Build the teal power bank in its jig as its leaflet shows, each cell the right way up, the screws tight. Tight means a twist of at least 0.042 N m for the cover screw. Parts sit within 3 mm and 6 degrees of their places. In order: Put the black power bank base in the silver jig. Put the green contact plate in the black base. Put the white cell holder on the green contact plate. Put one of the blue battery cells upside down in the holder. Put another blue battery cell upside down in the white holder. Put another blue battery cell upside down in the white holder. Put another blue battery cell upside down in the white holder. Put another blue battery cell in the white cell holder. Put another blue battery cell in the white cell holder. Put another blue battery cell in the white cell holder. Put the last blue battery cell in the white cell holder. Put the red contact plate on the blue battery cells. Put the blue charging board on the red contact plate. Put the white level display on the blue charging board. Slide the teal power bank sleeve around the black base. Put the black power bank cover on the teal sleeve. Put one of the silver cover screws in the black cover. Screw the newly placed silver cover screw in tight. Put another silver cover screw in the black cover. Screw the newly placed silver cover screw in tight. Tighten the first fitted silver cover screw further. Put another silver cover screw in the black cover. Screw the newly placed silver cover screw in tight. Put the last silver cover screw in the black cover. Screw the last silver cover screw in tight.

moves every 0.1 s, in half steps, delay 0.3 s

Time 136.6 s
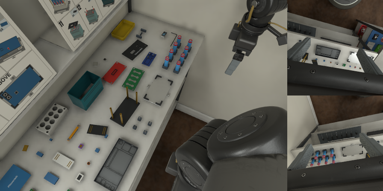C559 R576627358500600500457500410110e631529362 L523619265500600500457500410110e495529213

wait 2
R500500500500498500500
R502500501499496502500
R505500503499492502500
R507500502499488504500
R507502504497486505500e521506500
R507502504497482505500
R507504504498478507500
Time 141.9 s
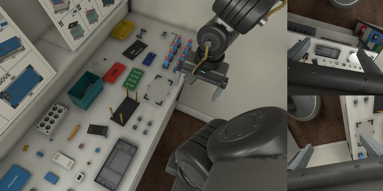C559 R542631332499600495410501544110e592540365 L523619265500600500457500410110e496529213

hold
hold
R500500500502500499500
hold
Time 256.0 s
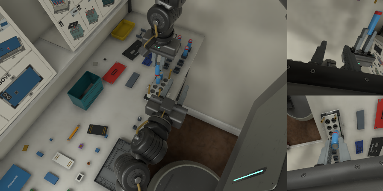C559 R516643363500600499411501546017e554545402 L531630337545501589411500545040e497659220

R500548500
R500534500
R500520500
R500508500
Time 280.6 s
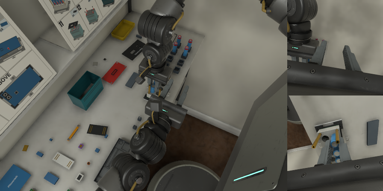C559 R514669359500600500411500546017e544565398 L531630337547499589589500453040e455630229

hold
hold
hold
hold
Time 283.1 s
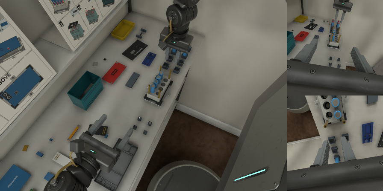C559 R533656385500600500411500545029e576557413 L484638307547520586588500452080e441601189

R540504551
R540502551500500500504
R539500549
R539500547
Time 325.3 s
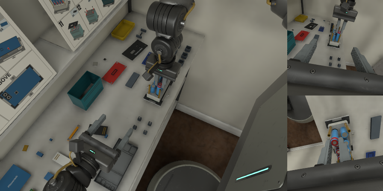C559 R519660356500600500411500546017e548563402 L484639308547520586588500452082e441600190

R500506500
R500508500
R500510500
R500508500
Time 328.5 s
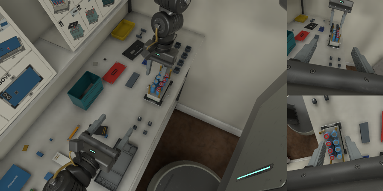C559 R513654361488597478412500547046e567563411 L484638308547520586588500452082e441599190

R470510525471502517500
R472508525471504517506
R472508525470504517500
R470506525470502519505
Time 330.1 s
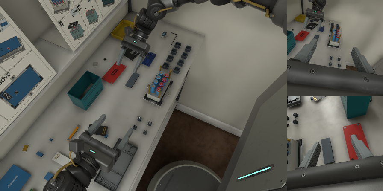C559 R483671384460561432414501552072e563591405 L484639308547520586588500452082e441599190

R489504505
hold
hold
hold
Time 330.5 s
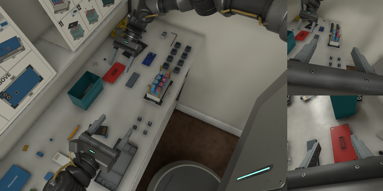C559 R475675387460562432414500552072e552595398 L484639308547520586588500452082e441599190

R498502501
R496504501
R492508502
R491512505
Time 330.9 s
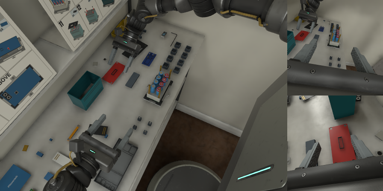C559 R475675388459562433414500552072e551595398 L484639308547520586588500452082e441599190

R491518505
R491520505
R494520502
R498518501501500502500
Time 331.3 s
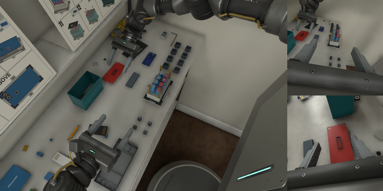C559 R473677388459562433414500552072e548597395 L484639308547520586588500452082e441599190

R500514500
R500510500
hold
hold
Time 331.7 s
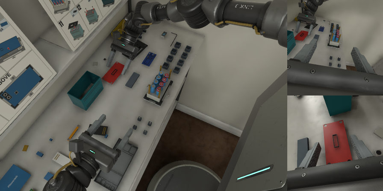C559 R472681389459562433414500552072e545601390 L484639308547520586588500452082e441599190

hold
hold
R500500500500500500476
hold
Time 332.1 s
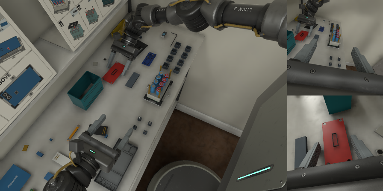C559 R472682389459562433414500552072e544603389 L484639308547520586588500452082e441599190

R500500500
hold
hold
hold
hold
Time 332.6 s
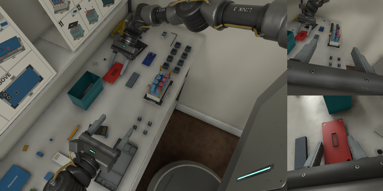C559 R472682389459562433414500552057e544603389 L484639308547520586588500452082e441599190

hold
R500492500
R501484498
R509468495
R520456490
R533444486
R548444480
R557446475
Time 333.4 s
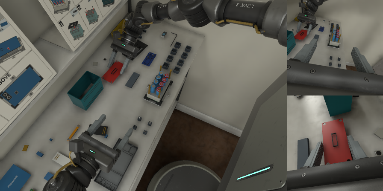C559 R473679388459562433414500552057e547599393 L484639308547520586588500452082e441599190

R559448475
R561452472
R561454472
R565462471498498499500
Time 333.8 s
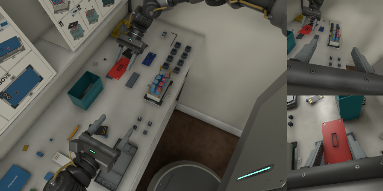C559 R481668385459562433415499552057e563589406 L484639308547520586588500452082e441599190

R566470470498496499500
R572478467498494501500
R575482466500492500500
R574488466500492500500
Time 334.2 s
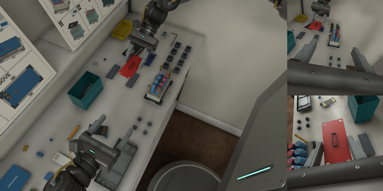C559 R494659379459562433414500552057e579583413 L484639308547520586588500452082e441599190

R568494468498492501500
R560504470
R549514475
R532516482500498500500
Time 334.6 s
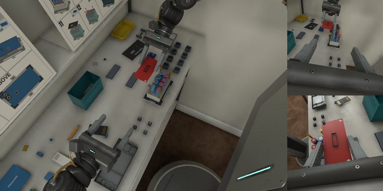C559 R509655372462562431412499548057e593580415 L484638308547520586588500452082e441599190

R520514490
R509508495
hold
R500500500
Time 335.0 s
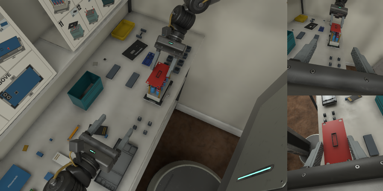C559 R520657367464561430411499546057e601581415 L484638308547520586588500452082e441599190

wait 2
R500500500
hold
R502502499
hold
R502504501
hold
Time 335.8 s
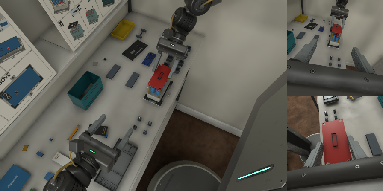C559 R521658366464561430411500545057e602581415 L484639308547520586588500452082e441599190

hold
hold
hold
R500502500
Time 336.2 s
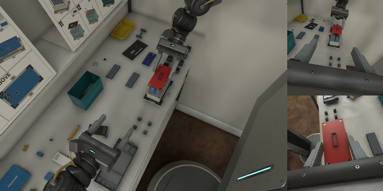C559 R521659366464561430411500545057e602582415 L484639308547520586588500452082e441599190

hold
R500502500
R500502500
hold
R499502498
R499504498
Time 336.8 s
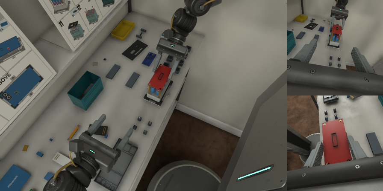C559 R521659366464561430411500545057e602582415 L484639308547520586588500452082e441599190

R500504500
R502506499
R502508499
R500510500
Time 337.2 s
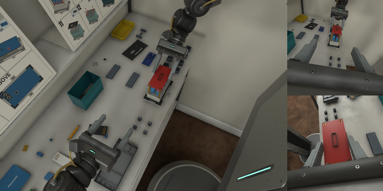C559 R521660366464561430411500545057e601582415 L484639308547520586588500452082e441599190

R500510500
R500510500
R500508500
R500508500
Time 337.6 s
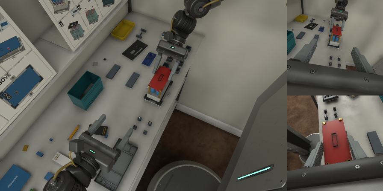C559 R521661366464561430411500545057e601583415 L484639308547520586588500452082e441599190

R502510499
R502510501
R501510502
R500510500
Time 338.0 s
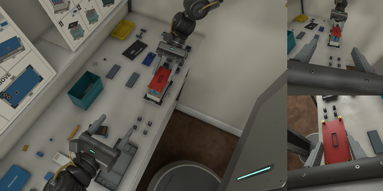C559 R521663366464561430411500545057e601584415 L484639308547520586588500452082e441599190

R500500500
hold
hold
hold
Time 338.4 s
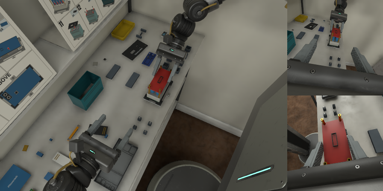C559 R521665366464561430411500545057e600585415 L484638307547520586588500452082e441599190

hold
hold
R500500500500500500514
R500500500500500500513
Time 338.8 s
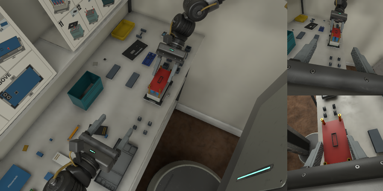C559 R521665366464561430411500545057e600585415 L484639308547520586588500452082e441599190

hold
hold
hold
hold
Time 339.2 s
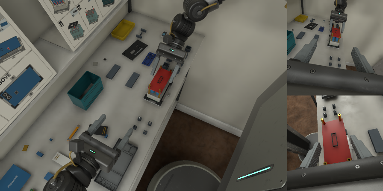C559 R521665366464561430411500545070e600585415 L484638308547520586588500452082e441599190

R502490501
R502478501
R502462506
R499454511501500498503
R493460525512500492500
R488476537523500487496
R485488548529500485500
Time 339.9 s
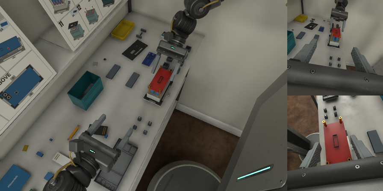C559 R522661367464561430411500545070e602583415 L484639308547520586588500452082e441599190

R483498555531500485495
R483504557531500485500
R483504557532500482497
R484510559532500482500
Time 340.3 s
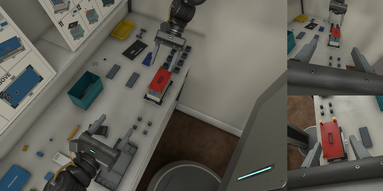C559 R520655374469573439411500546066e599576416 L484638308547520586588500452082e441599190

R483516557532500482500
R485524556533500484500
R487532556533500484496
R489536555532498482500
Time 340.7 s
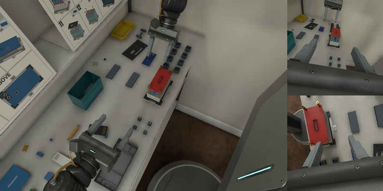C559 R516656386478588457411500546061e589570416 L484638308547520586588500452082e441599190

R491540555532498482497
R490542551533500484500
R492548546531500485500
R495552535522500490500
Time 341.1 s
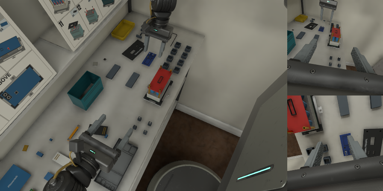C559 R513662398489597478411500546057e577568414 L484638308547520586588500452082e441599190

R496554522511500495500
R501544510
R501528502e490512495
R502514499
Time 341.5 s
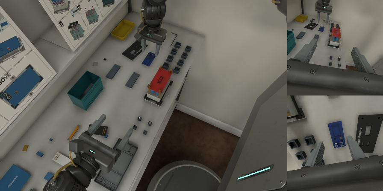C559 R511671407499600498411500545054e565571410 L484639307547520586588500452082e441599190

hold
hold
hold
R500500500
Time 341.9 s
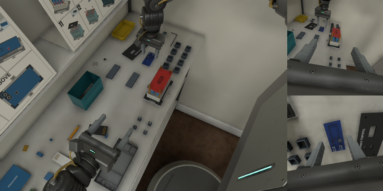C559 R512678409500600499411501545054e562574408 L484638308547520586588500452082e441599190

R500502500
R500504500502500499503
R499506498
R500510500500500500500
R500512500500500500495
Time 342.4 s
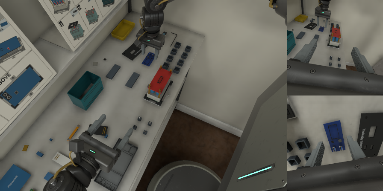C559 R512678409500600499411500545054e562574408 L484639308547520586588500452082e441599190

R500512500
R500510500500500500494
R500510500
R500512500
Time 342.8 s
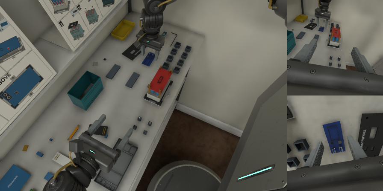C559 R511680409500600500411500545057e562576408 L484639308547520586588500452082e441599190

R500512500
R500510500
R500506500
R502504499
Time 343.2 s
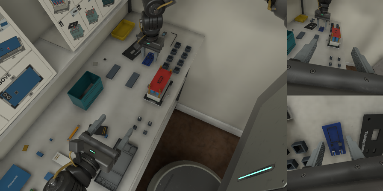C559 R511683409500600500411500545051e561577407 L484639308547520586588500452082e441599190

R502502499
hold
hold
R500500500500500500479
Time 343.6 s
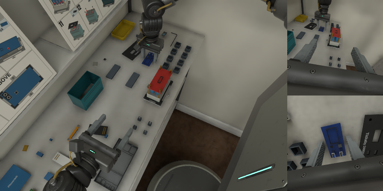C559 R511684409500600500411500545051e561578407 L484639308547520586588500452082e441599190

hold
hold
hold
hold
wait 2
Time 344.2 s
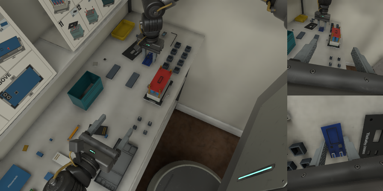C559 R511684409500600500411500545040e561578407 L484639308547520586588500452082e441599190

hold
R500492500
R500482500
R501464496
R500452492
R501440483
R504438472
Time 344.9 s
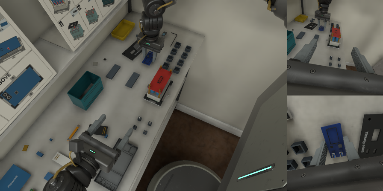C559 R511682409500600500411500545039e561577407 L484639308547520586588500452082e441599190

R508438462
R508438456
R509440452
R510446449
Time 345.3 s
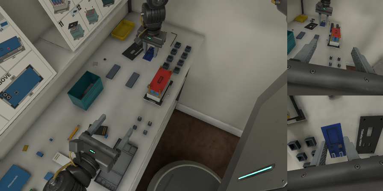C559 R512670404500600500411500545039e564570409 L484639308547520586588500452082e441599190

R512456447
R513466442
R515480435
R516490431e486492494
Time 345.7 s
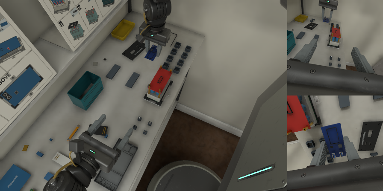C559 R514658394500600501411500545039e566563410 L484639308547520586588500452082e441599190

R519498428
R521500427
R516506433
R514518442
